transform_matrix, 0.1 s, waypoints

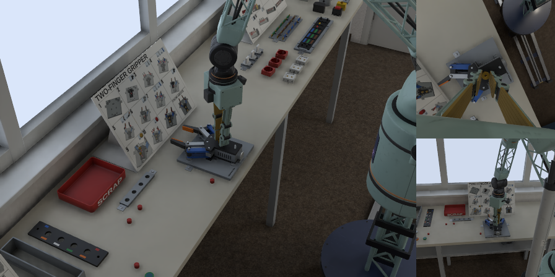R 614 251 890, 0 0 -100, -80 60 0, 23. Base. Camera -1 1554 2105, 35 -68 -65, -89 -46 0
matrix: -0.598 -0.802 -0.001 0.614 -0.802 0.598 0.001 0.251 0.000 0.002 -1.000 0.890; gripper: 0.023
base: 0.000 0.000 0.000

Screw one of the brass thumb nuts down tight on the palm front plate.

matrix: -0.671 -0.742 -0.002 0.615 -0.742 0.671 0.002 0.250 0.000 0.003 -1.000 0.890; gripper: 0.031
base: 0.000 0.000 0.001
